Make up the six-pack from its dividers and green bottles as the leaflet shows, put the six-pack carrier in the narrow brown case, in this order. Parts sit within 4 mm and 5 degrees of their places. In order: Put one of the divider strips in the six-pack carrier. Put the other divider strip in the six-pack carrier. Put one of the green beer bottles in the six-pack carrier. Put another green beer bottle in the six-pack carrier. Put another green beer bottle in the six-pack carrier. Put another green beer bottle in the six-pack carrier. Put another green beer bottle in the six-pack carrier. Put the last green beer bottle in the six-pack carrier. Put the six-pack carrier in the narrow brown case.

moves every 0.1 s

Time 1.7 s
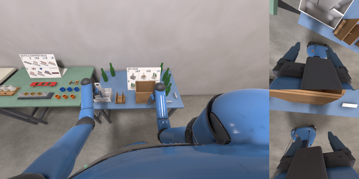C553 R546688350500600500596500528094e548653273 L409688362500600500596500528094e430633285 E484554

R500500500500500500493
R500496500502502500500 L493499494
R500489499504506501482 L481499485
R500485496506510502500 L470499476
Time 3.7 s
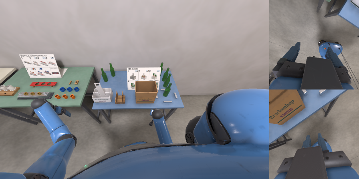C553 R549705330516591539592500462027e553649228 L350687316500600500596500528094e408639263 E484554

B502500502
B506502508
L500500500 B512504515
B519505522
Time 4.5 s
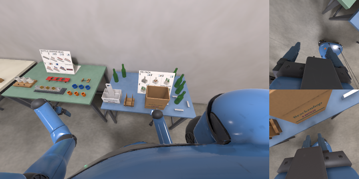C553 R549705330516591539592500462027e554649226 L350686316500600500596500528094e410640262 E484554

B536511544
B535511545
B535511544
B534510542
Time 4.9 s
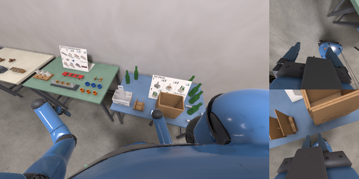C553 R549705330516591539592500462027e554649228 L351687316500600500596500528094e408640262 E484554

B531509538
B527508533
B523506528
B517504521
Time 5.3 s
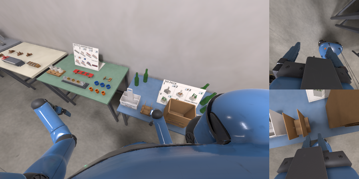C553 R549705330516591539592500462027e555649227 L351687316500600500596500528094e410640262 E484554

B511503514
B505502506
hold
hold
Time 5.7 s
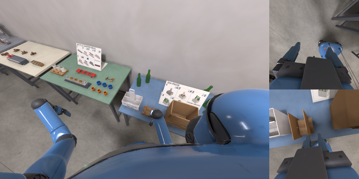C553 R549705330516591539592500462027e554649228 L351687316500600500596500528094e409640262 E484554

hold
hold
hold
hold
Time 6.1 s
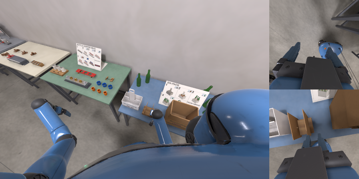C553 R549705330516591539592500462027e553649229 L351687316500600500596500528094e408640263 E484554

hold
hold
R497506512
R493513525
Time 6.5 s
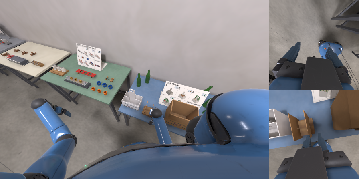C553 R548707334516591539592500462027e553650231 L350686317500600500596500528094e408640263 E484554

R491514529
R492512526
R495507516
R498502504500499500500
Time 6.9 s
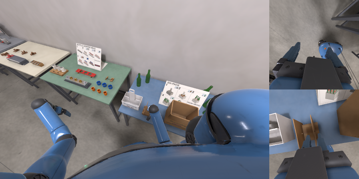C553 R545711342516591539592500462027e552652241 L351687316500600500596500528094e408640262 E484554

hold
hold
hold
hold
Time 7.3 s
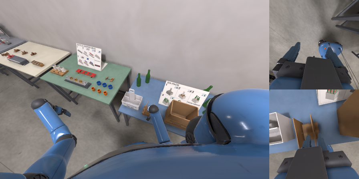C553 R545711343516591539593500463027e552652242 L350686317500600500596500528094e408640263 E484554

R500509501
R500519501
R500525500
R500527499
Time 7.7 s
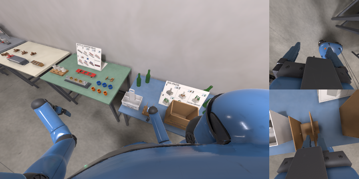C553 R545720343516591539593500462027e551653242 L351687316500600500596500528094e408640262 E484554

R500524499
R500519499500500500473
R500512500
R500506500
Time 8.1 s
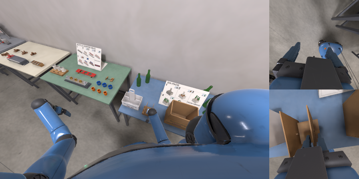C553 R545727343516591539593500462025e551653244 L351687316500600500596500528094e408640262 E484554

hold
hold
hold
hold
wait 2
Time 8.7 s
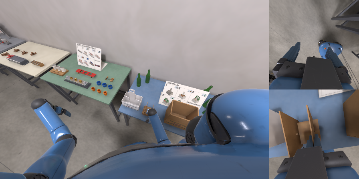C553 R545728343516591539593500462006e551653244 L351687316500600500596500528094e408640262 E484554

R500485500
R499468500
R492457501501500499500
R482453502
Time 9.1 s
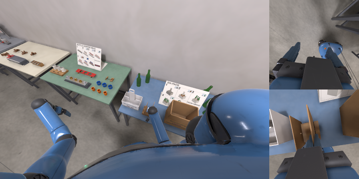C553 R544718343516591539593500463006e552653242 L351687316500600500596500528094e408640262 E484554

R474454502501500499500
R468457503502500500500
R462462504
R458467505501500500500
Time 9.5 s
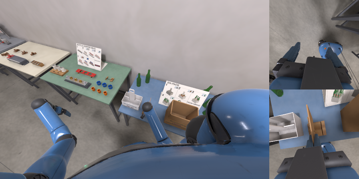C553 R530697344517589542593500463006e553653247 L351687316500600500596500528094e408640263 E484554

R453475506
R448484507500499500500
R446491508500499500500
R446495509501500500500
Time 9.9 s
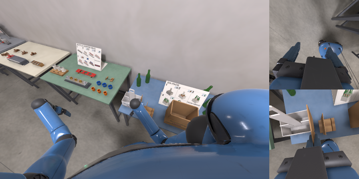C553 R511689346517589543593500463006e546654261 L350687316500600500596500528094e408640263 E484554

R446496509501500500500
R446497509
R447499512
R451503517501499500500
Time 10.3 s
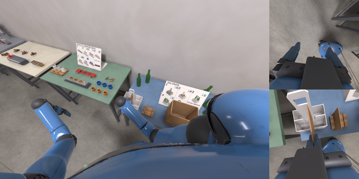C553 R487688351518588544593499463006e532652273 L351687316500600500596500528094e408640262 E484554

R463512527
R477519537
R499519542
R518516541501499501500
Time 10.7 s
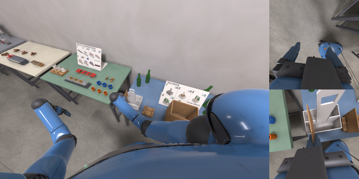C553 R475695366518588544593499463006e522646285 L351687316500600500596500528094e409640262 E484554

R526512533
R524507523
R514503512
hold
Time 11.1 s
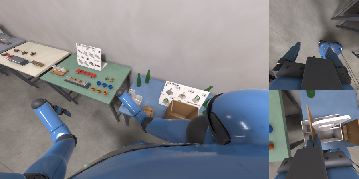C553 R483698377517588545593500464006e523645288 L350686316500600500596500528094e408640262 E484554

hold
hold
R501506500
R502510501
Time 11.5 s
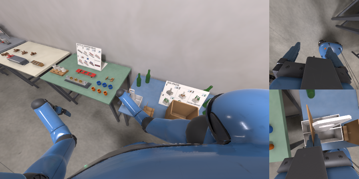C553 R483699377517587545593500464006e524646289 L351687316500600500596500528094e409640263 E484554

R501509499
R500506497
R499505496
R499505496
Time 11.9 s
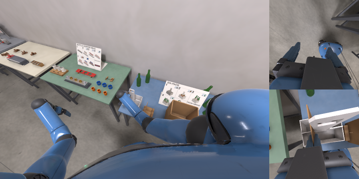C553 R483703376517587545593500464006e524646288 L350687316500600500596500528094e408640262 E484554

R500506498
R501508500498500500500
R502514503496500501500
R502521505495500502500
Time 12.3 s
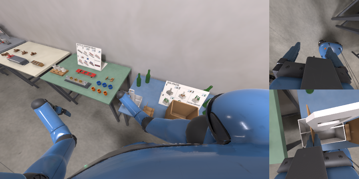C553 R483707376517589543593500464006e523645290 L351687316500600500596500528094e408640263 E484554

R502524503496500502500
R501524501
R500528500
R500530500
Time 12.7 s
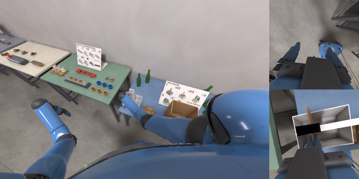C553 R484719377516591539593500464006e521643293 L351687316500600500596500528094e408640262 E484554

R500527500
R500522499500500500520
R500512500
R500505500
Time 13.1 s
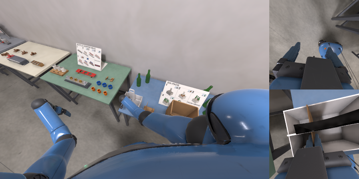C553 R484728377516590540593499464016e518640297 L351687316500600500596500528094e408640262 E484554

hold
hold
R500499499
hold
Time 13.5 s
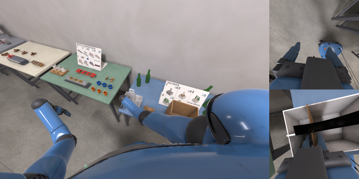C553 R484729377516590540593500464026e518640297 L351687316500600500596500528094e408640263 E484554

hold
hold
R500487500
R500473500
R500461499
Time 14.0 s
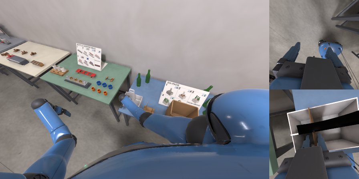C553 R484725377516590540593500464026e520642294 L351687316500600500596500528094e408640262 E484554

R501455497
R503455490
R506461482500501500500
R509475469
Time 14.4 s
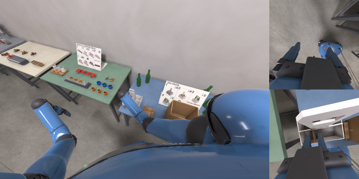C553 R485704373515590540593500463026e526647287 L351687316500600500596500528094e408640262 E484554

R512489458
R517501455
R523507458
R532510466
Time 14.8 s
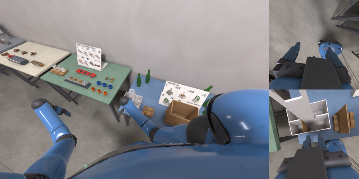C553 R490702357515590540593500463026e536652272 L351687316500600500596500528094e408640263 E484554

R540511477500501500500
R545511489
R547511497499501499500
R548510501
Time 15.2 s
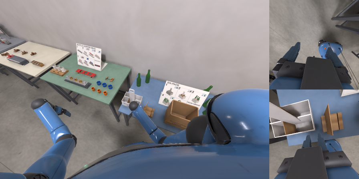C553 R510707348516591539593500462026e547654260 L350687316500600500596500528094e408640263 E484554

R546509502
R538507501
R527505500
R514503500
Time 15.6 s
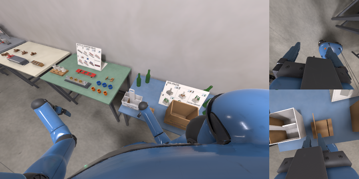C553 R527711349516591539593500462026e550654253 L350687316500600500596500528094e408640263 E484554

R504501500
hold
hold
R501509500
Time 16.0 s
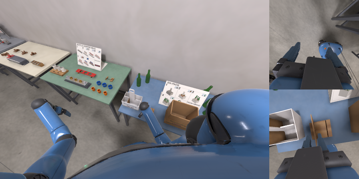C553 R528711349516591539592500462026e551654253 L351687316500600500596500528094e408640262 E484554

R501520500
R501525500
R500527500
R500525500
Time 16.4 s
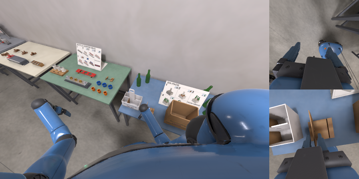C553 R528722349517591539592499462026e550654254 L351687316500600500596500528094e408640263 E484554

R500520500500500501474
R500512500
R500505500501500500500
hold
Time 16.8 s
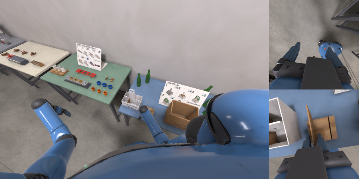C553 R529728349516591539592500462026e550654255 L351687316500600500596500528094e408640262 E484554

hold
hold
hold
hold
hold
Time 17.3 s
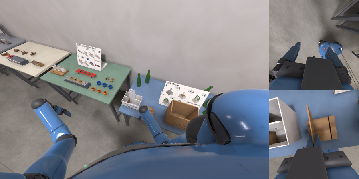C553 R529728349516590539592500462006e550654255 L351687316500600500596500528094e408640262 E484554

R500486500
R499471500
R496459502501500500500
R492454506
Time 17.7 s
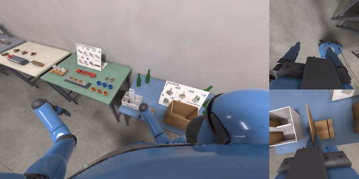C553 R527714350516590540592501462006e550654253 L350687316500600500596500528094e408640263 E484554

R485455512501499499500
R477460519502499498500
R469468525502499499500
R464475528502499499500
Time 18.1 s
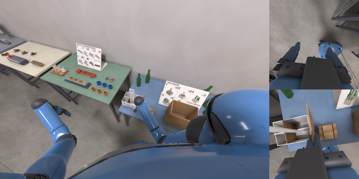C553 R516698359517589543593500463006e546654262 L351687316500600500596500528094e408640263 E484554

R462486529502499499500
R462496528502499500500
R470505522
R479510514501500500500
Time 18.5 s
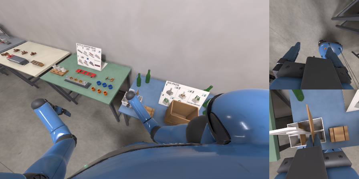C553 R502697370518588545593500464006e537652276 L351687316500600500596500528094e409640262 E484554

R489507506
hold
hold
R501500500
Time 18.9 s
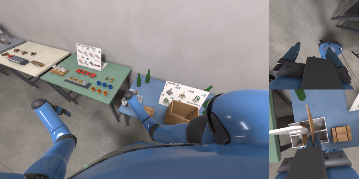C553 R500698371518587545593500464006e535651278 L351687316500600500596500528094e408640263 E484554

hold
R500501500
R499505500
R499509501
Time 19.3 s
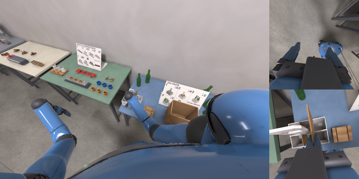C553 R500700371518587545593500464006e535651278 L351687316500600500596500528094e408640262 E484554

R499509500
R498506498501499500500
R498505496
R499505496500500500500
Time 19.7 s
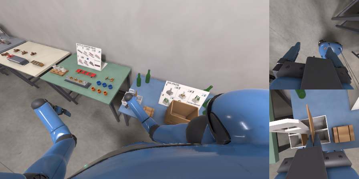C553 R499703370518587546594500465006e535651278 L351687316500600500596500528094e408640262 E484554

R499506498
R500508500498500501500
R501514503496500502500
R502521505495500502500
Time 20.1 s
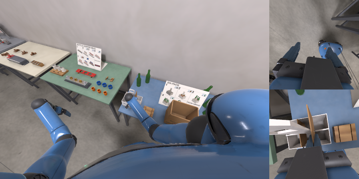C553 R499709371516589543593500464006e534651279 L351687316500600500596500528094e408640263 E484554

R501524504496500501500
R501525501
R500528500
R500530500500500501500
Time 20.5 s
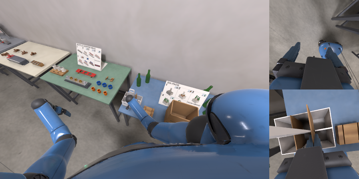C553 R499721371516590540593499464006e533650282 L351687316500600500596500528094e408640262 E484554

R500526499
R500521499500500500520
R500513500
R500505500
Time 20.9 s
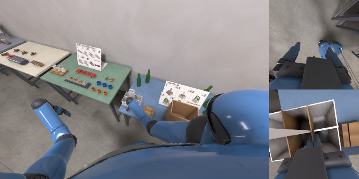C553 R499729371516590540593499464006e531649285 L351687316500600500596500528094e408640262 E484554

hold
hold
hold
hold
hold
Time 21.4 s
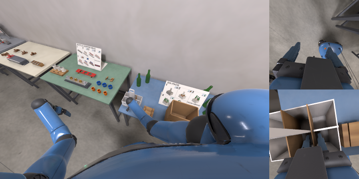C553 R499729371516590540593500464026e531649285 L351687316500600500596500528094e408640262 E484554

R500485500
R500470500
R500460500
R503457497
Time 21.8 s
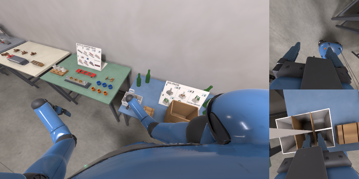C553 R499718371515590540593500464026e533650282 L351687316500600500596500528094e408640262 E484554

R512467490500499500500
R523481483499499500500
R536491483498499500500
R546496485498498501503
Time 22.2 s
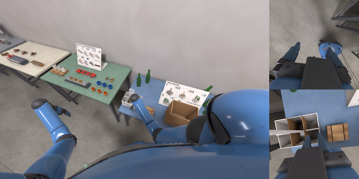C553 R511707365514591539594500466026e540653273 L351687316500600500596500528094e408640262 E484554

R551498487
R551498488499499500504
R551497488498498500500
R551495488498498500500
